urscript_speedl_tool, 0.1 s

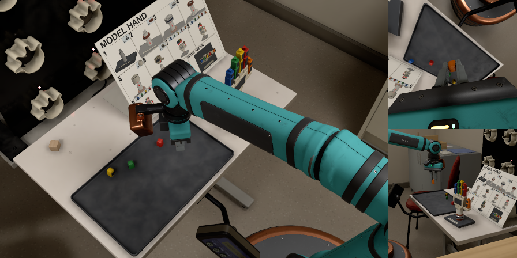R -46 911 613, 0 100 0, 13 0 -99, 17. Camera 1089, -1 81 58, 100 1 0

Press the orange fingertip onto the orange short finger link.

speedl(in_tool([0.082, -0.118, -0.055, -0.04, 0.02, 0.70]), a=5)
rq_move(234)
